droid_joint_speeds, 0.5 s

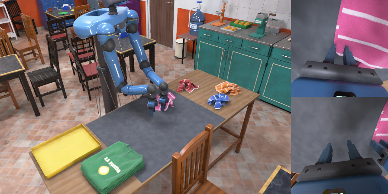R joints 13 8 104 0 -111 -20, 467 -303 887, 1 0 -100, -12 99 0, 48. L joints -39 33 52 1 -84 39, 504 -134 816, 0 -3 -100, 0 100 -3, 28. Torso joints 720. Base. Camera 971 -1606 1981, -33 76 -56, 93 37 -3

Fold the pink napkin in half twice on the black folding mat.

[0.00, 0.00, 0.00, 0.00, 0.00, 0.00, 0.49, 0.02, -0.03, 0.05, 0.00, -0.02, -0.02, 0.77, 0.000, 0.000, 0.000, 0.000]
